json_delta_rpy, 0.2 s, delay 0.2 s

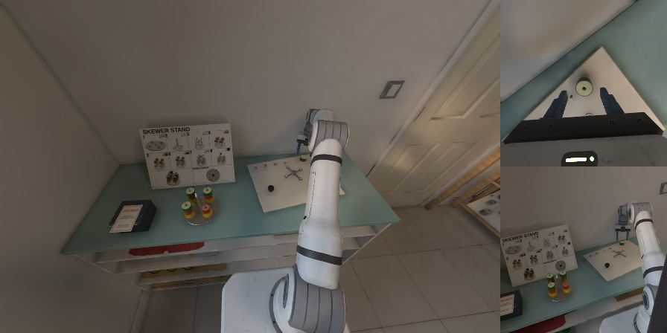R 728 -237 66, 0 0 -100, -48 -88 0, 63. Base. Camera 6 143 671, 72 -6 -69, -9 -100 0

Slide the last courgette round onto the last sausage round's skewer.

{"arm": {"position": {"x": 0.4, "y": 0.3, "z": -0.5}}}
